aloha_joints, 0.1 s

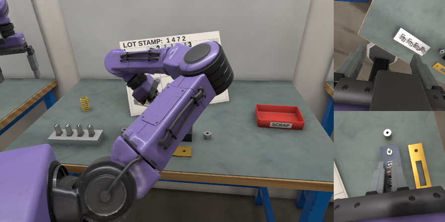R joints 146 55 34 106 -30 -143 20, 431 -440 110, -25 -60 -77, -92 38 0, 14. L joints 138 -14 33 40 29 -121 73, 557 -6 249, 0 0 -100, 0 -100 0, 94. Torso joints 630. Camera -242 -290 519, 84 -19 -52, -25 -97 -5
[2.409, -0.243, 0.569, 0.695, 0.506, -2.103, 1.270, 1.00, 2.544, 0.955, 0.587, 1.850, -0.531, -2.493, 0.352, 0.15, 0.630]

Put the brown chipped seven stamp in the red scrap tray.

[2.412, -0.241, 0.569, 0.702, 0.504, -2.099, 1.268, 1.00, 2.600, 0.933, 0.564, 1.838, -0.479, -2.520, 0.346, 0.00, 0.630]
